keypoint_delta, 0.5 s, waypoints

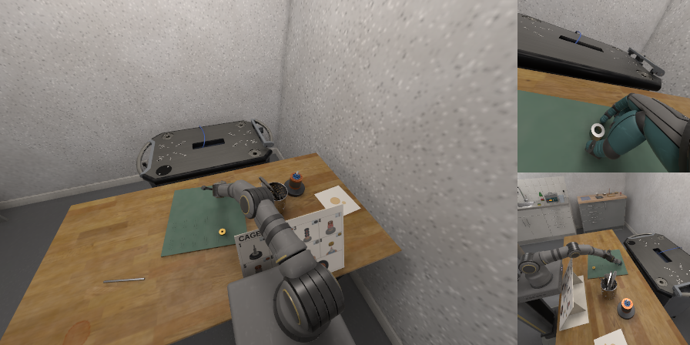R -228 789 632, -37 92 11, 29 0 96, 22, tips 13 15 104, 13 63 105, 5 37 62. Base. Camera 816, 0 71 71, 100 0 0

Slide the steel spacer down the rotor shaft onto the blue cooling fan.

R500503500502500506498500494t500505500i500496500m500500499
